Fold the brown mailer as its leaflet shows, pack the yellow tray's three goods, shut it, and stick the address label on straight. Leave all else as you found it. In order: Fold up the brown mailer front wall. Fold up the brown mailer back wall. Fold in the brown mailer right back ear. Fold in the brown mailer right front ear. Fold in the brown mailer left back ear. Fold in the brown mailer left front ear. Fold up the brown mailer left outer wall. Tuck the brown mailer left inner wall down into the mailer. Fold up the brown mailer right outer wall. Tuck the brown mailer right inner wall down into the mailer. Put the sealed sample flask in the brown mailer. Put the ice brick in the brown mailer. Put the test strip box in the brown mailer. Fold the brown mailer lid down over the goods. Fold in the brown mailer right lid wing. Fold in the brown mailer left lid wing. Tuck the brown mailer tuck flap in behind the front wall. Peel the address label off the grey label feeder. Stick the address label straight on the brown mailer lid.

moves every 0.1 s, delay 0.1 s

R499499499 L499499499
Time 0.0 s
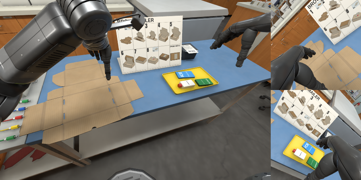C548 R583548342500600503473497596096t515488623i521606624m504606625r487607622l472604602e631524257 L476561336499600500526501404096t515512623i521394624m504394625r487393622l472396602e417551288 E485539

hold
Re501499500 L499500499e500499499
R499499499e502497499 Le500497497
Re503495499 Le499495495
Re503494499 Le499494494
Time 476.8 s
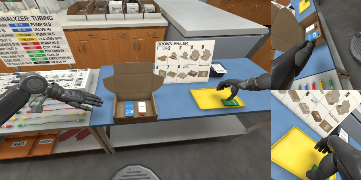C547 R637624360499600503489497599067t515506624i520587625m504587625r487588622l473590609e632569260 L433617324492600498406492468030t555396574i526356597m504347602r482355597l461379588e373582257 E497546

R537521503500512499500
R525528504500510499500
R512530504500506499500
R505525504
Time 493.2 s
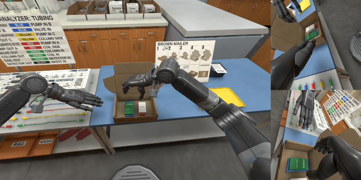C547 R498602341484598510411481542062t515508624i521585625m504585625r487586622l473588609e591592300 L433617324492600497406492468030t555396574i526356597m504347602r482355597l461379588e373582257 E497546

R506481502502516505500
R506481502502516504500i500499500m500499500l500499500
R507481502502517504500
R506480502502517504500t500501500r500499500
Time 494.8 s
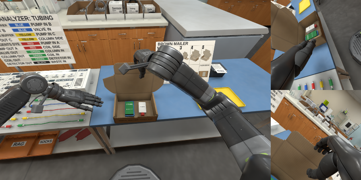C547 R504573355491590542481457588058t515511624i521584625m504584625r487584622l473586609e577584310 L433617324492600498406492468030t555396574i526356597m504347602r482355597l461380589e374582257 E497546

R498500531502513500500
R499508529502510500500
R500514521
R501516509
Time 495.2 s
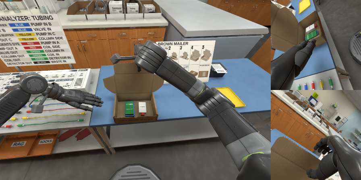C547 R504574366498590544494456589058t515511624i521584625m504584625r487584622l473586609e573582312 L433617324492600497406492468030t555396574i526356597m504347602r482355597l460379588e374582257 E497546

R502511502
R502504499
hold
hold
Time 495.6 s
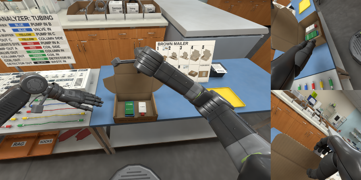C547 R504578367498589545494455589058t515511624i521584625m504584625r487584622l473586609e573585311 L433617324492600498406492468030t555396574i526356597m504347602r482355597l460379588e374582257 E497546

hold
Rt500506500i500494500m500494500r500494500l500495500
Rt500511500i500489500m500489500r500489500l500489500
Rt500512500i500488500m500488500r500488500l500489500
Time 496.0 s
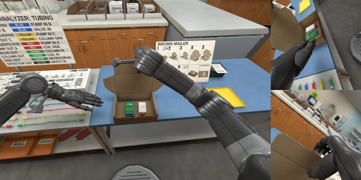C547 R503578367498589545494455589048t515515624i521578625m504578625r487579622l473580609e573585311 L433617324492600497406492468030t555396574i526356597m504347602r482355597l460379588e374582257 E497546

Rt500502500i500499500m500499500r500495500l500495500 Ll500501501
Rt500508498i499496499m500498499r500496500l500497500 Ll500498497
Rt500502500i500497500m500497500l500498500
Rt500503500i500497500m500498500
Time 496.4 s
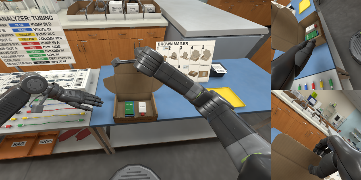C547 R503578367498589545494455589033t515524623i521571625m504572625r487571622l473573609e573585311 L433617324492600497406492468030t555396574i526356597m504347602r482355597l461380589e374582257 E497546

Rt501508498i500494499m500496499
Rt500501500i500499500m500499500
Rt500506499i500496500m500498500
R501500498t499497502i500500501r500497500l500498500
R501500497500501500500t499501501i500496500m500496500r500495500l500495500
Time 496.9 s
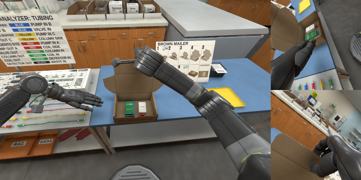C547 R503578367498589545494455589026t516528623i521568625m504570625r487570622l473573609e573585311 L433617324492600498406492468030t555396574i526356597m504347602r482355597l461379588e374582257 E497546

R501501496t500501501i500496500m500496500r500495500
Rt500504500i500495500m500496500r500495500l500495500
Rt500504500i500496500m500496500r500495500l500495500
Rt500504500i500495500m500496500r500495500l500495500
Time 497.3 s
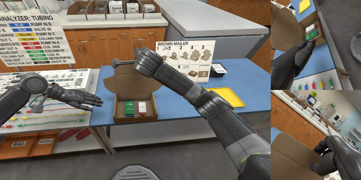C547 R503579366498589545495455589020t515530624i521563625m504565625r487564622l472567609e573585310 L433617324492600498406492468030t555396574i526356597m504347602r482355597l461379588e374582257 E497546

Rt500504500i500495500m500496500r500494500l500494500
Rt500504500i500495500m500496500r500494500l500494500
Rt500504500i500495500m500496500r500494500l500494500
Rt500504500i500495500m500496500r500494500l500494500
